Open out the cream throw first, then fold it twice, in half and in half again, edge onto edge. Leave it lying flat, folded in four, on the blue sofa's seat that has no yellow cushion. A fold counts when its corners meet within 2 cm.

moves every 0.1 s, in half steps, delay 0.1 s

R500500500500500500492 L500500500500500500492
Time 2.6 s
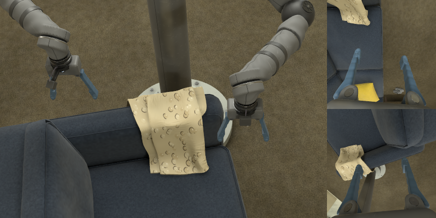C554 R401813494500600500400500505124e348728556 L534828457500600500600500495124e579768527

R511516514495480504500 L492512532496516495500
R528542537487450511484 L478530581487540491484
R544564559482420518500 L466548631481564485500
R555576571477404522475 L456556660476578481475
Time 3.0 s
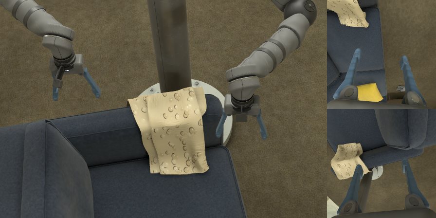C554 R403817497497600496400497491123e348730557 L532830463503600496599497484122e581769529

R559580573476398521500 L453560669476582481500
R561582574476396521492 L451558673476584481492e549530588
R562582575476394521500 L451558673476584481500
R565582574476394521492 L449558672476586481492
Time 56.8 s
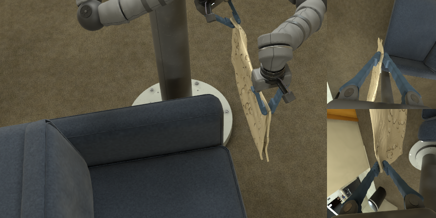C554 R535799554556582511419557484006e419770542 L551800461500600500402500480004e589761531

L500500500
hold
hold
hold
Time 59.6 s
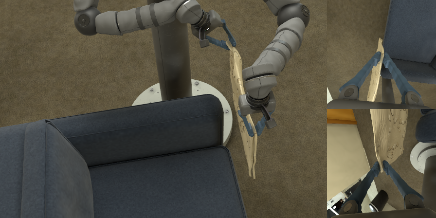C554 R532829555561579509422561489006e410789556 L542830461501600500401501486004e577781535

R410568487501500489500 L411568485499500493500
R405564487502500488500 L406564485
R404564489502500488500 L404564486498502495500
R404564489502500488500 L404564486
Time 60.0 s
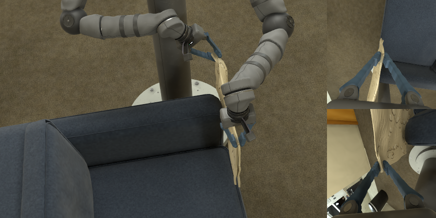C554 R518840553565575509425566490006e394794564 L529841459503600501401503486004e565786532

R405566487502500488500 L404566486497502496500
R405566487502500488500 L404566486
R406566485503500486500 L404566486
R407566488501500485500 L405566487
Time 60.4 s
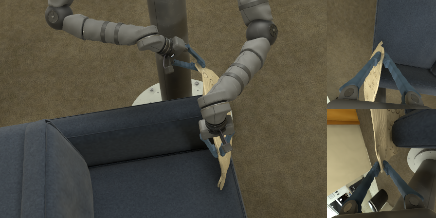C554 R503850551570571510430571490006e380795573 L514851457505600500401505486004e552789529

R408566486501502485500 L408566486
R410562487501502485500 L411562485499500502500
R413558489502500488500 L413560486498500504500
R416556488502500488500 L416556488497500505500
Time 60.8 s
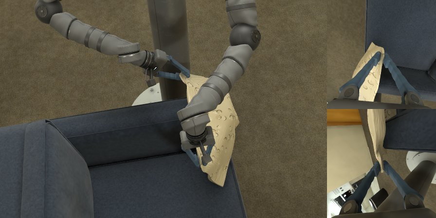C554 R489860549576565510436576491006e370795581 L499862455506600501401506486004e538790526

R421554488502500488500 L419554487496500507500
R421552491502500488500 L421552488496502507500
R424548490500500487500 L425548488496502507500
R445534494 L446536492
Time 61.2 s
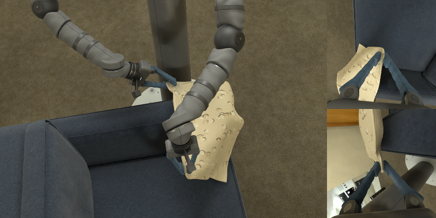C554 R475870547580559511442581493006e365796590 L485872453502600500401502486004e523786523

R468520497 L469520495
L488508498499500502500
R496504500 L496502498
hold
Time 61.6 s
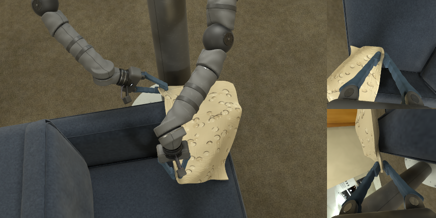C554 R470873546582556511445583492006e365797592 L480875453501600499401501487004e519785522

hold
hold
hold
hold
